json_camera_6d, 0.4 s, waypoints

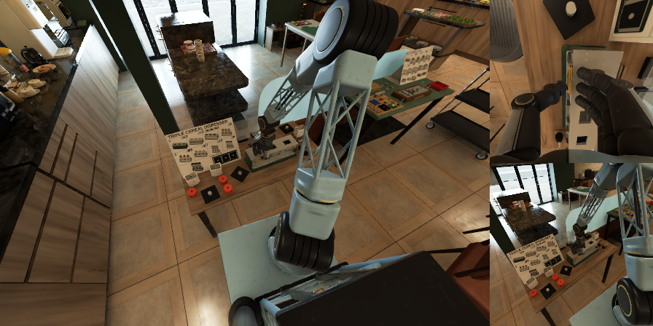R 104 -55 1024, -4 54 84, -40 -78 48, 16, tips 0 -20 175, 30 18 178, 0 19 178, -30 19 177. Base. Camera 938, 0 -60 -80
{"arm": {"position": [0.104, -0.055, 1.024], "rotation": [-0.917, 0.313, -0.247, -0.396, -0.785, 0.477], "gripper": 0.016, "thumb": [0.000, -0.020, 0.175], "index": [0.030, 0.018, 0.178], "middle": [0.000, 0.019, 0.178], "ring": [-0.030, 0.019, 0.177]}, "base": [0.000, 0.000, 0.000]}

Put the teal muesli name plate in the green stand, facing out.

{"arm": {"position": [0.103, -0.064, 1.012], "rotation": [-0.917, 0.316, -0.244, -0.398, -0.783, 0.478], "gripper": 0.016, "thumb": [0.000, -0.021, 0.175], "index": [0.030, 0.019, 0.178], "middle": [0.000, 0.019, 0.178], "ring": [-0.030, 0.019, 0.177]}, "base": [0.000, 0.000, 0.000]}
